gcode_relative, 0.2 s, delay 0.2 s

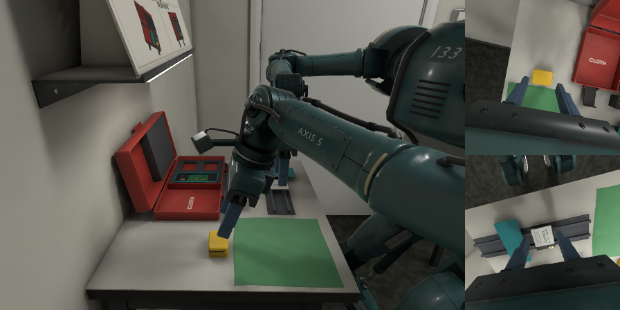R 378 -25 44, 0 0 -100, 0 100 0, 55. L 503 184 69, 34 0 -94, 0 -100 0, 54. Base. Camera 479 592 378, 2 -91 -42, -100 -2 -1

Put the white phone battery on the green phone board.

T1 G91 G1 X3.9 Y0.9 Z-5.3 A0.0 B0.0 C0.5 S55.0
